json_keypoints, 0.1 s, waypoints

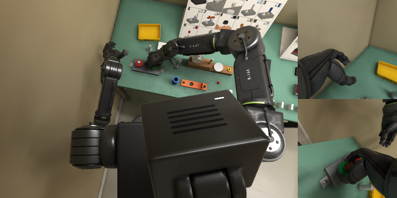R 435 27 54, 1 -2 -100, -14 99 -2, 40, tips 11 13 104, 20 65 106, 5 66 105, -8 35 51, -18 34 46. L 493 200 145, 44 -38 -82, -66 -75 0, 44, tips 13 -11 104, 20 -68 105, 5 -67 105, -8 -34 55, -18 -33 51. Base. Camera 119 62 1004, 15 0 -99, -2 -100 0
{"right": {"points": [433.7, 28.7, 174.1, 439.2, -3.0, 54.7, 430.6, 56.1, 53.5], "thumb": [11.5, 13.4, 104.3], "index": [20.4, 65.4, 105.5], "middle": [5.1, 66.0, 105.2], "ring": [-8.2, 34.5, 51.0], "little": [-18.1, 33.6, 46.4]}, "left": {"points": [440.4, 245.7, 243.1, 471.8, 176.2, 145.1, 513.9, 224.2, 145.3], "thumb": [12.7, -11.1, 104.3], "index": [19.6, -67.8, 105.0], "middle": [5.4, -67.4, 104.8], "ring": [-8.2, -33.7, 55.3], "little": [-17.8, -32.7, 50.6]}, "base": [0.0, 0.0, 0.000]}

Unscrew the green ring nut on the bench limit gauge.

{"right": {"points": [432.8, 27.1, 175.8, 423.3, 0.5, 55.6, 443.0, 56.0, 56.1], "thumb": [11.8, 13.6, 104.2], "index": [19.6, 64.0, 105.5], "middle": [5.3, 65.0, 105.4], "ring": [-8.2, 32.5, 53.9], "little": [-17.9, 33.0, 48.8]}, "left": {"points": [440.2, 247.3, 242.2, 471.8, 176.9, 144.9, 514.2, 224.8, 145.0], "thumb": [12.8, -10.6, 104.3], "index": [19.6, -68.0, 105.0], "middle": [5.3, -67.5, 104.8], "ring": [-8.2, -33.8, 55.1], "little": [-17.6, -32.7, 50.7]}, "base": [0.8, 0.6, -0.001]}
